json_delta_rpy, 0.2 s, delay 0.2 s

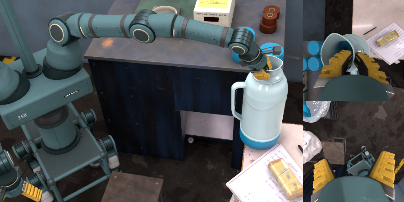R 546 -241 876, 0 0 -100, -53 -85 0, 87. L 649 694 999, 16 50 -85, 60 -74 -32, 6. Camera 1429 -133 1997, -64 30 -71, 51 85 -10

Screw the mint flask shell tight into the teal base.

{"left": {"position": {"x": -5.8, "y": -1.9, "z": -1.4}, "rotation": {"roll": -1.9, "pitch": 2.8, "yaw": -9.0}, "grip": 0.00}}
